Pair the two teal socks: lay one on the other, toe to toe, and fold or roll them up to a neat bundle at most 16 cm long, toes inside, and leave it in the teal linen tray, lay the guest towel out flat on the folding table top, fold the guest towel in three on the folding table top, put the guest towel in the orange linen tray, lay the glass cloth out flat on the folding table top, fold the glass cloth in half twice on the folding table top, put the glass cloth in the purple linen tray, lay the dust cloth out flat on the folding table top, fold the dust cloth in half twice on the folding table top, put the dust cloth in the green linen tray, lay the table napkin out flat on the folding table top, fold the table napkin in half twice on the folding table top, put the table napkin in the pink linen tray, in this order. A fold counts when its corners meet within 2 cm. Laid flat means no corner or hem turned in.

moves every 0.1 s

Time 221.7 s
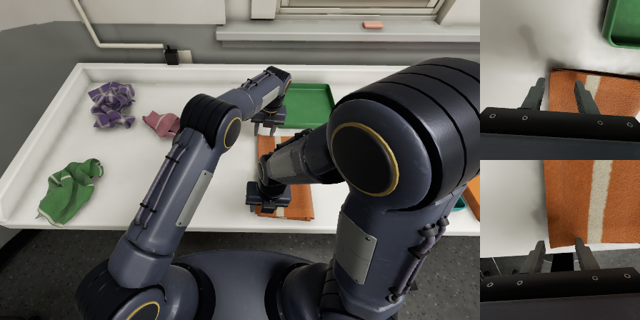C556 R515663315493600500600507496047e531536280 L520663388493600500600507496046e486580323 E500556

hold
hold
R500502500 L500502499
R499504500500500501500 L499504499
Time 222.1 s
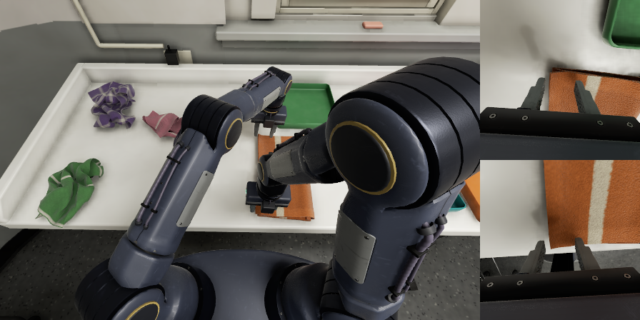C556 R515664315493600500600507496047e531536280 L520663388493600501600507496046e486580323 E500556

R499506499 L499507499
R499507499501500501500 L499508499
R498508499 L499509499
R498508499500501501500 L498508500
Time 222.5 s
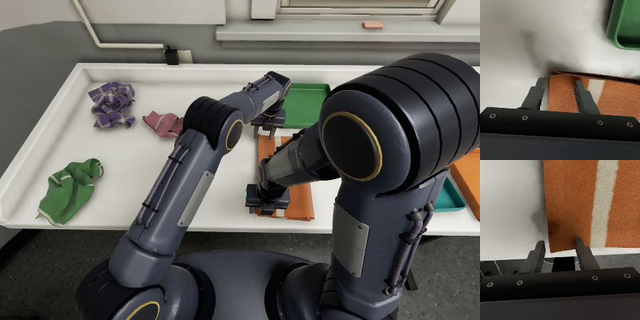C556 R514667315492600501600508496047e530537284 L520667388493600500600507496046e487582324 E500556

R499506500 L498506499
R499504500500500501500 L499504499
R499502500
hold
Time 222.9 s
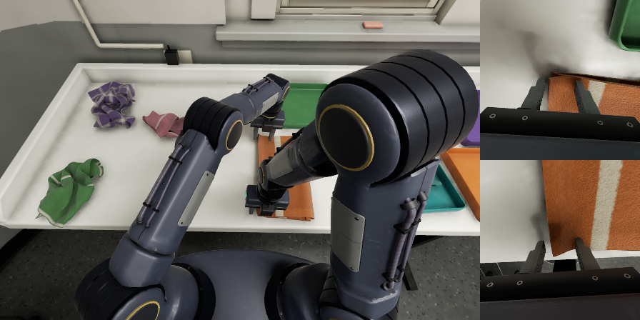C556 R514669315491600500599509495047e531538286 L520669388493600500600507496046e487583324 E500556

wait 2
R501500499501500500496 L500501499500500500496
R502500499501499500492 L500501499500500501492
R503501499 L501501499500500501491
R503501499 L503501499500500501500
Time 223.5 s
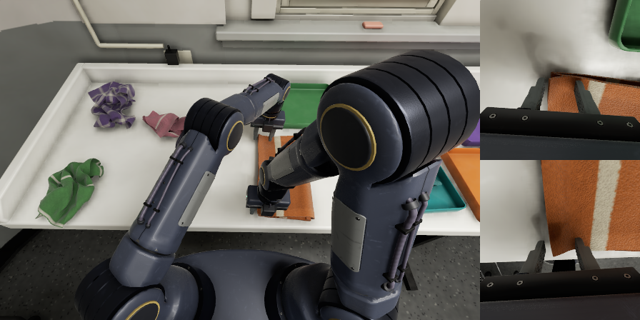C556 R515669315491600501600509496046e531538287 L520669388492600500600508496046e487583324 E500556

R503500499500500501500 L503501498500500502500
R503500499500500502492 L502500498500500502492
R503500499 L503500499500500502500
R502500499500500502497 L502500499500500502497
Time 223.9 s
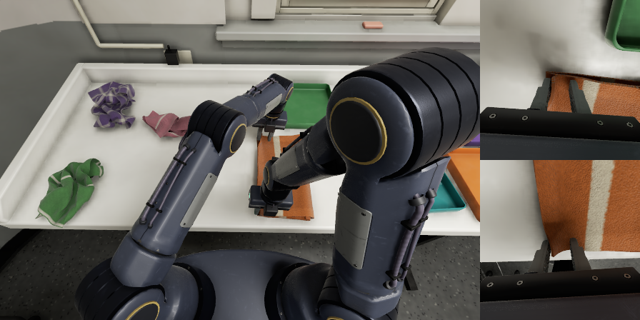C556 R516669315489599501599511496030e533538288 L521669388490600500599510496029e488585324 E500556

R502500499
L501501499
hold
hold
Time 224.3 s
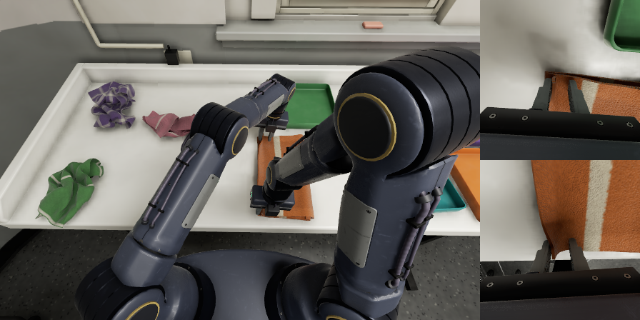C556 R517669315488599501599512496027e535538288 L522669388489599500599511496025e489586324 E500556

hold
R500499499500500500495 L501498498501500501497
R501498498499501500492 L503497497501500501492
R502498498 L504497497
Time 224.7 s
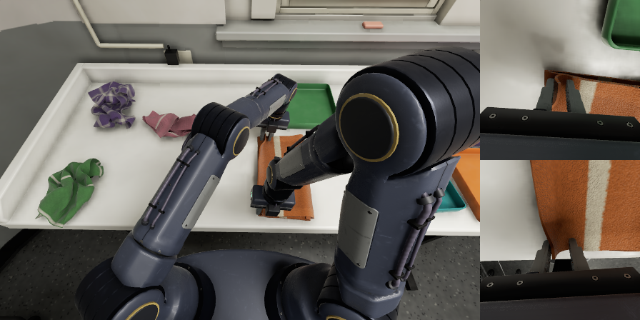C556 R517669315488599501599512496027e536538288 L522669387488599501599512496018e490585324 E500556

R502498499 L504499498500500500492
R503499499500500499492 L503499499
R503499499500500498500 L503499499500500498497
R503499499500500497495 L503498499500500496500
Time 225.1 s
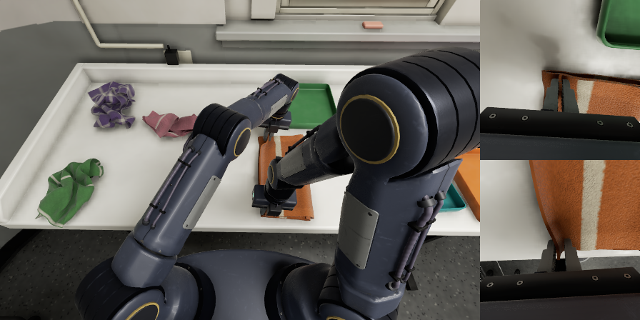C556 R519668315490599500599510495008e535537287 L524668387490599501599510496005e490586323 E500556

R503499499500500496500 L503498499500500496500
R502500499500500497497 L502499499500500497500
hold
hold
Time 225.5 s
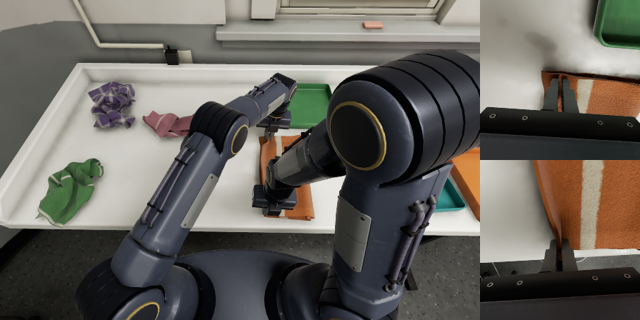C556 R519668315493600500600507495006e533537286 L525668387493600500600507496005e489585324 E500556

L500499499500500500497
R500499499500500500497
hold
hold
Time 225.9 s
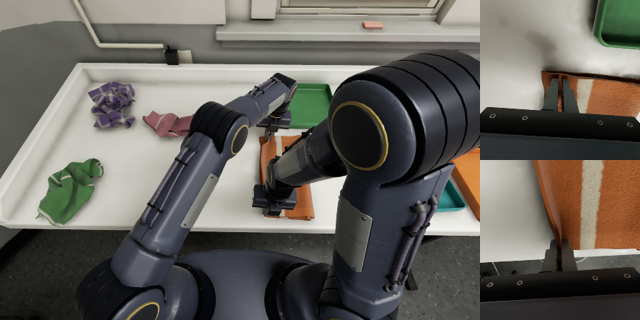C556 R519668315493600500600507496005e533537286 L525668387493600500600507496003e489585324 E500556

hold
R499500499
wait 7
R500495499500500499500 L500495500500500499500
R501489499500500497500 L501489500500500498500
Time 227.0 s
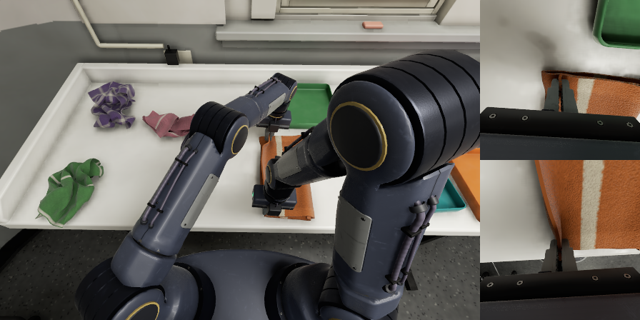C556 R519667315493600500600507495005e533537285 L525668387493600500600507496003e489585324 E500556

R503484499500500496500 L503484499501499496500
R505482498500500494500 L504482498501499494500
R506481498500500493500 L505480499500500493500
R507481498500500491500 L506480499499500492500
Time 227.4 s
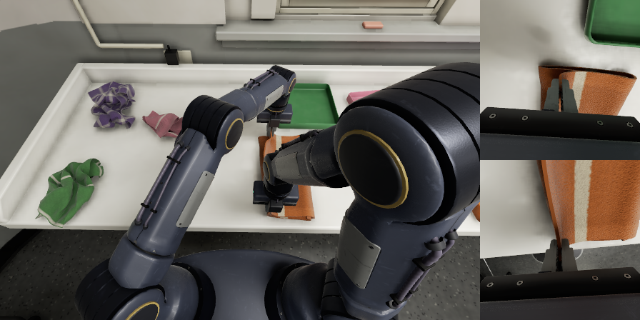C556 R521660315500600500600500496005e531535276 L526661387500600501600500497003e486580323 E500556

R510482498500500491500 L507480498499500491500
R511483498500500491500e491499480 L507481498500500491500
R510487498500500493500 L507485498500500493500
R507491498499500494500 L505490498500500495500
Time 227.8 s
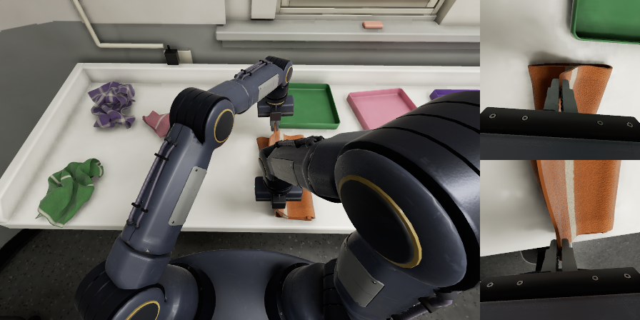C556 R525654315510599500599490496005e529534267 L529654387511599500599489497003e482575323 E500556

R504495498
L500497499
L500499499
hold
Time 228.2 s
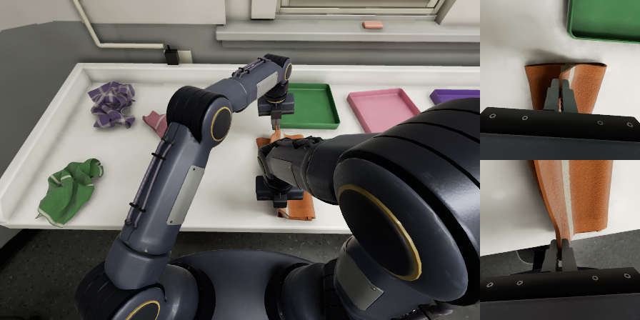C556 R526652314514599499599486496005e529534266 L530652386514599500599486497003e481574322 E500556

hold
hold
hold
R499500498
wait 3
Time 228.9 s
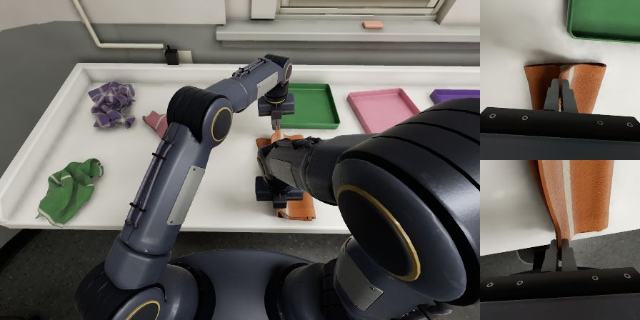C556 R526653314514599499599486496005e529534266 L530652386514599500599486497003e482575322 E500556

hold
R497503500 L497503499
R493508500500500501500 L495508499500500501500
R489512500500500502500 L492513500500500502500
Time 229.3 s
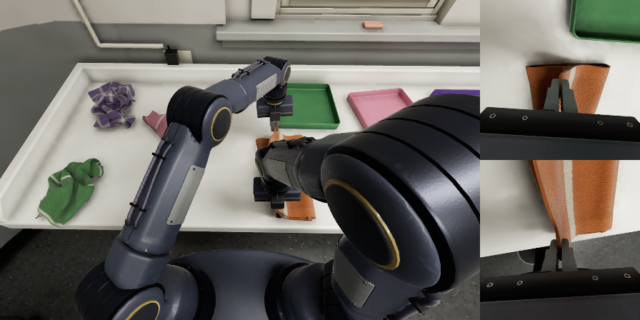C556 R525655314513599499599487496005e527534268 L529655386513599499599487497003e481575323 E500556

R488515500501500503500 L491516500500500502500
R489516501501500503500 L491516500501500502500
R490516500500500503500 L492516500501501502500
R491517500 L492516500500501502500
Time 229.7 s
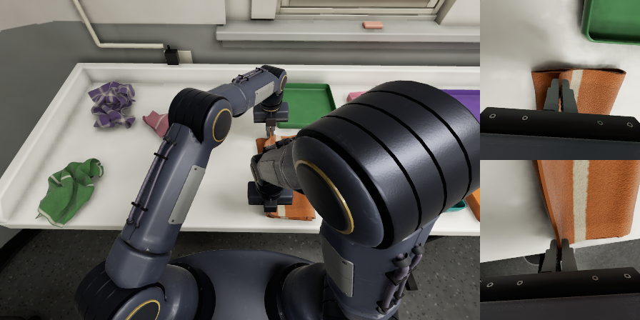C556 R520662315509600500599491496005e523536274 L526662387510600500599490496003e481576324 E500556

R492519500500500502500 L492516501500500502500
R494516500 L494513501
R496511499 L497508500
R498505499 L498503499
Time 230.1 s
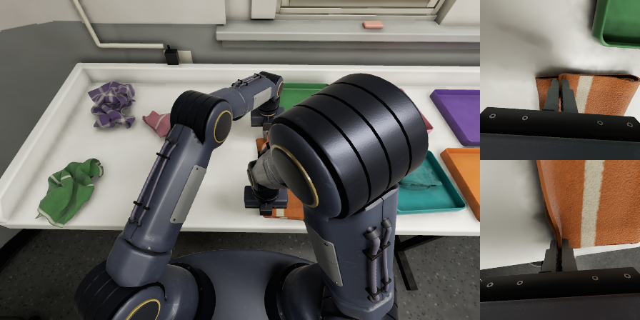C556 R518668315508600500600492496005e519540280 L524667387508600500600492496003e482579325 E500556

hold
R500500499500500501500 L500500500
hold
hold
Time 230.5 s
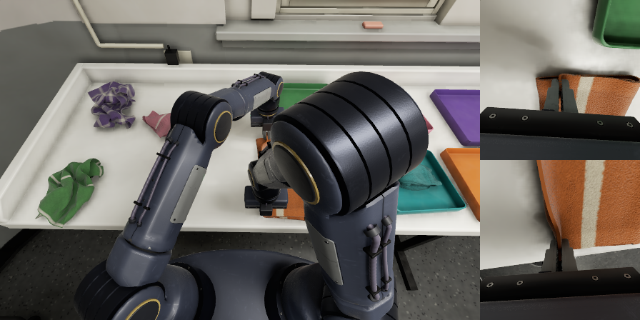C556 R518668315507600500600493496005e520540280 L524667387508600500600492496003e482579325 E500556

hold
R497499499500500502514
R495499500501500504519
R494499500501500506500 L500499499
R494499499500500507529
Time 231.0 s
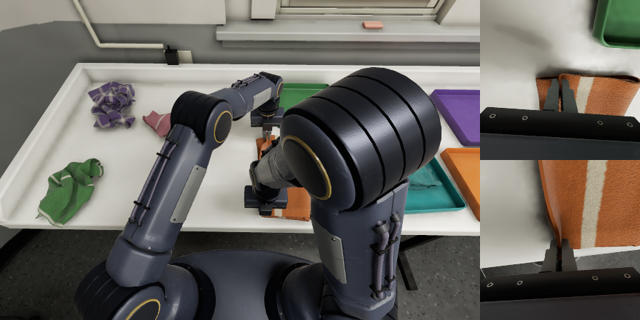C556 R517668315504600500600496496005e523539281 L524667387508600500600492496003e481579325 E500556

R493499499500500508500
R494499499500500508500
R496498499
hold
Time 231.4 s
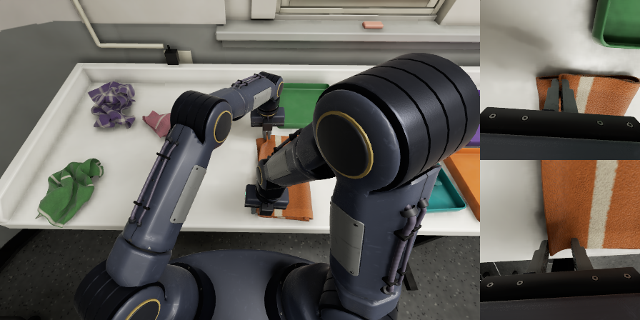C556 R514668315493600500600507496034e530538284 L524667387508600500600492496003e481579325 E500556

hold
hold
hold
R501498500500500499496
R502496500501500498492
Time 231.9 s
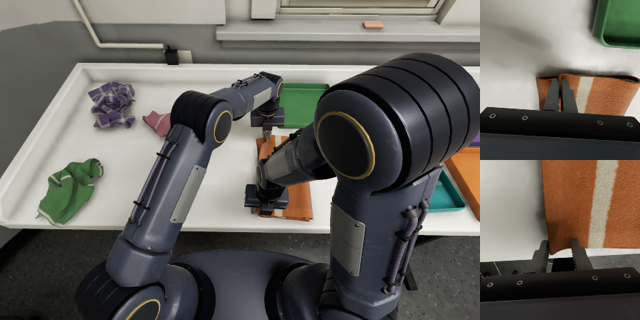C556 R514667315493600500600507496034e530538284 L524667387508600500600492496003e481579325 E500556

R502496500
R503497499
R504498500500500500492
R503499499
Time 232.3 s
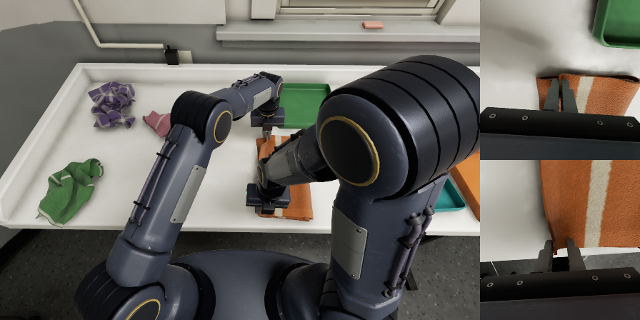C556 R516666316494600501600506496021e530537282 L524667387508600500600492496003e481579325 E500556

R502499499500500500492
R502499499
R502500499500500500495
R501500499
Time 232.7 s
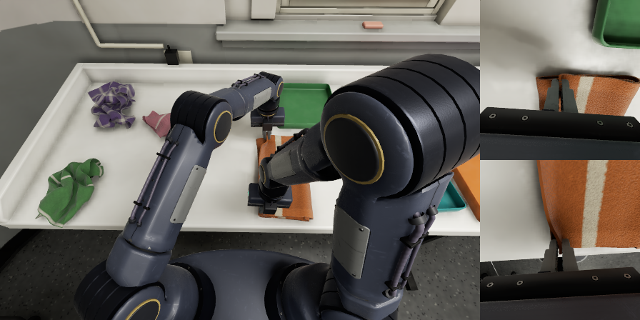C556 R517666316494600501600506496006e531537283 L524667387508600500600492496003e481579325 E500556

R500500499500500500497
hold
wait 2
R500499499500500500497
hold
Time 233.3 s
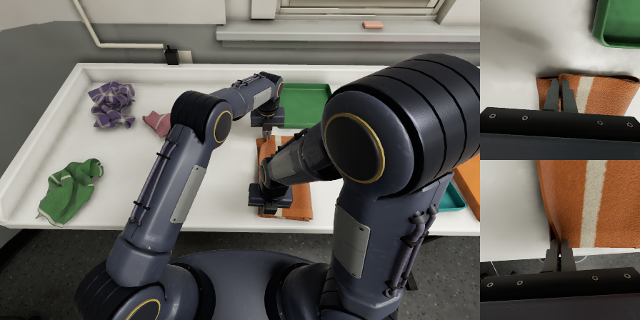C556 R517666315494600501600506496003e531537283 L524667387508600500600492496003e481579325 E500556

hold
hold
R501496499500500498500 L500496499500500501500
R504492499500500496500 L502491499
R506487499500500494500 L504486498
